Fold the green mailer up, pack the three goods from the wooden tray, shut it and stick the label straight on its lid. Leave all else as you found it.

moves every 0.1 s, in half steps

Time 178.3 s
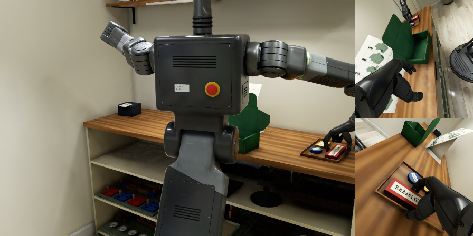C515 R673634602500600500421500561061t515508624i524583625m506583625r490540566l479540559e655547537 L508595660490599501401490510062t515492625i524414626m506414625r490459566l479461560e433505629

Rt500501500i500495500m500495500
R496496500i500495500
Ri500495500m500496500
R498496498i500495500m500496500
Ri500495500m500496500
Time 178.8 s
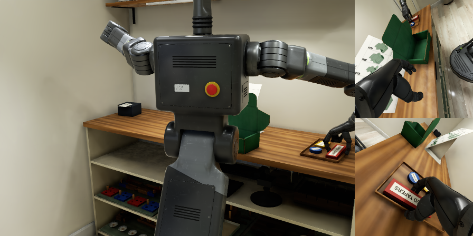C515 R673633602500600500421500561056t515507624i524577625m506578625r490540566l479540559e655547537 L508595660490599501401490510062t515492625i524414626m506414625r490459566l479461560e433505629

Ri500495500m500496500
Ri500495500m500496500
Ri500495500m500496500
Ri500495500m500496500
Ri500501500m500496500
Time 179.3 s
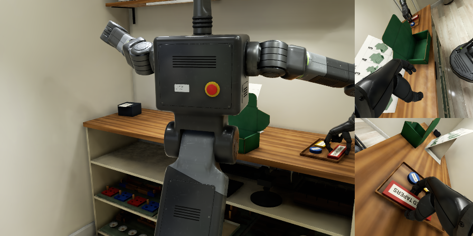C515 R673633602500600500421500561049t515507624i524570625m506572625r490540566l479540559e655547537 L508595660490599501401490510062t515492625i524414626m506414625r490459566l479461560e433505629

Ri500502500m500496500
Rm500496500
Rt500503500i500499500m500501500
Rt500509500i500496499m500499499r500500499
Rt501516499i499493498m500496498r500500497l500500498
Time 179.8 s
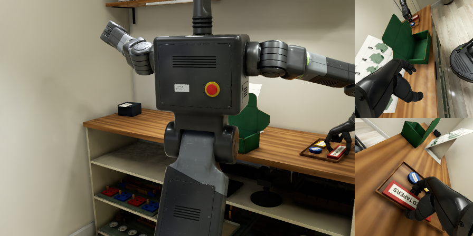C515 R673633602500600500421500561045t515509624i524570625m506569625r490540566l479539559e655547537 L508595660490599501401490510062t515492625i524414626m506414625r490459566l479461560e433505629

Rt501522498i499491498m500491497
R498496500t501522497i499491498m499490497r500500497l500500497
Rt501522497i499490498m499489497r500500497
Ri499489498m499489497r500500497l501500498
Rt502520497r500500497l501501498
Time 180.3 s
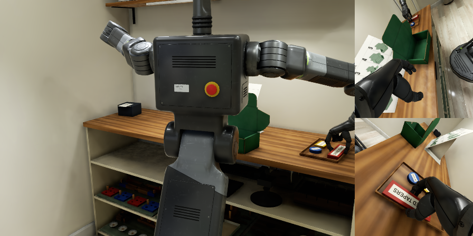C515 R673633602500600500421500561040t515513624i524568625m506567625r490540561l479540556e655546537 L507595660490599501401490510062t515492625i524414626m506414625r490459566l479461560e433505629

Rt502521497r500500497l500501498
Rl500500498
Rr500501497l500500498
hold
hold
R498480498r499501499l500501499
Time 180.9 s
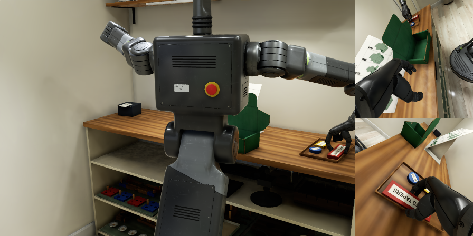C515 R673633602500600500421500561040t515513624i524567625m506567625r490541557l479540552e655546537 L508595660490599501401490510062t515492625i524414626m506414625r490459566l479461560e433505629

R496460498
R487446489502508502500
R473444475504520504500r500501499l500501499
R460452464504530504500
R452464459506536504500
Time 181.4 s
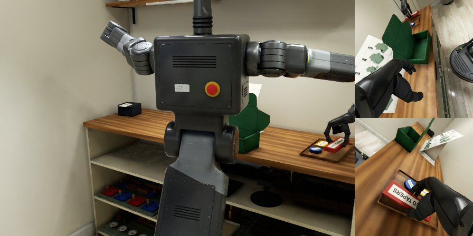C515 R668622598499600502429498570040t515513624i524567625m506567625r490542556l478542551e658538522 L508595660490599501401490510062t515492625i524414626m506414625r490459566l479461560e433505629

R452476461506540504500
R454482466506542504500
R456484472504542504500
R458484472504542504500
R458484472504542504500
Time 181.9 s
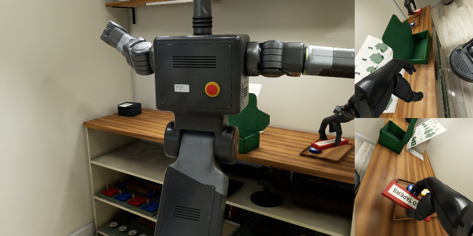C515 R657618590498600507458493591040t515513624i524567625m506567625r490542556l478542551e657531502 L508595660490599501401490510062t515492625i524414626m506414625r490459566l479461560e433505629

R459486474504540502500
R459488484504532502500
R462490496504522502500
R462492502502518502500
R464492504502518500500
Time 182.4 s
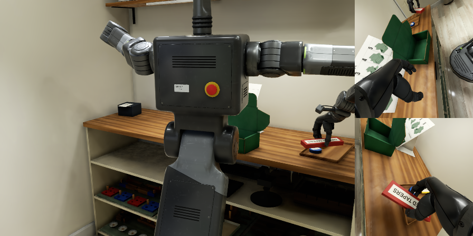C515 R648615587499599510483489598040t515513624i524567625m506567625r490542556l478542551e655528494 L508595660490599501401490510062t515492625i524414626m506414625r490459566l479461560e433505629

R462492506502518500500
R458492510504516500500
R455494512504516500500
R457494514502516500500
R457494516502518500500
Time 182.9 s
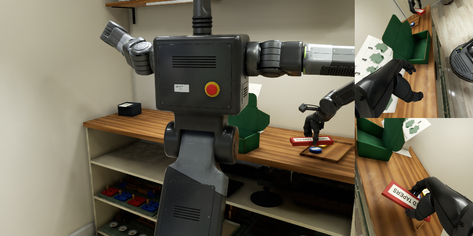C515 R638614589500599513497487599040t515513624i524567625m506567625r490542556l478542551e655529495 L508595660490599501401490510062t515492625i524414626m506414625r490459566l479461560e433505629

R451494517504520500500
R425494524506526500500
R400494533506536498500e519538583
R388490542508540498500e515556619
R386486546510542497500e502572646
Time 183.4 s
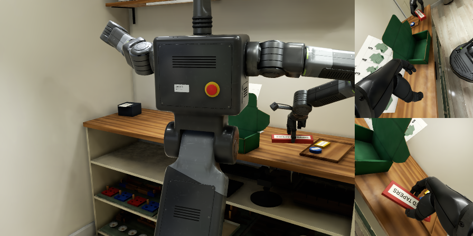C515 R618613596505598517521483596040t515512624i524567625m506567625r490542556l478542551e658536511 L508595660490599501401490510062t515492625i524414626m506414625r490459566l479461560e433505629

R388488548508542500500e481586665
R391490552506542500500e456594677
R395490556504542498500e428594678
R397488558504540496500e405586667
R399492560500534498500e394572646
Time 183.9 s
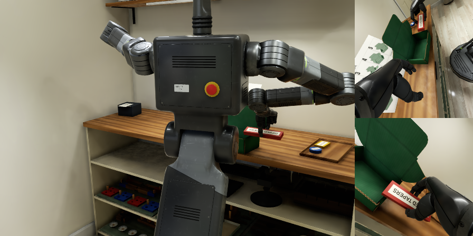C515 R592610610512597520553477581040t515512624i524567625m506567625r490542556l478542551e646558552 L508595660490599501401490510062t515492625i524414626m506414625r490459566l479461560e433505629

R405496563498526498500e394552620
R414500573496514500500e403532595
R418500583496504502500t500522497r500501500e412516579
R421502588496500504500e416508571
R428500580496500504500e423502560
